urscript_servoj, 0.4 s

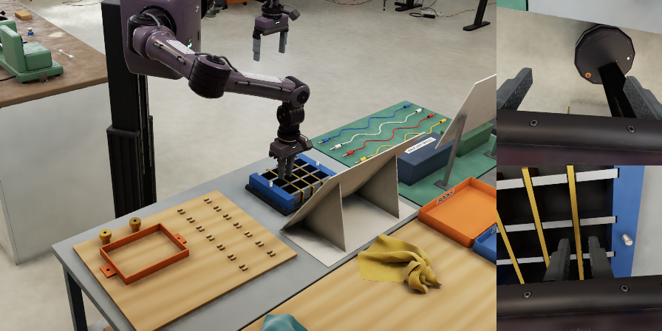R joints 85 37 -104 86 -72 -3 -6, 513 -192 78, 1 0 -100, -57 -82 -1, 22. L joints 142 22 -111 114 -70 43 151, 386 48 378, 0 1 -100, -51 -86 -1, 110. Torso joints 841. Base. Camera 721 -1591 962, -20 83 -52, 97 26 5
servoj([1.4758, 0.6449, -1.8196, 1.4998, -1.2524, -0.0599, -0.1120]) # right
rq_move(204) # right
servoj([2.4758, 0.3764, -1.9372, 1.9910, -1.2207, 0.7533, 2.6277]) # left
rq_move(0) # left
set_torso([0.841])
set_base([0.000, 0.000, 0.0000])

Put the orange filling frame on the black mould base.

servoj([1.5306, 0.8588, -1.8085, 1.7280, -1.3022, -0.0739, 0.0329]) # right
rq_move(190) # right
servoj([2.4762, 0.3757, -1.9365, 1.9908, -1.2209, 0.7537, 2.6285]) # left
set_base([0.000, 0.000, -0.0003])
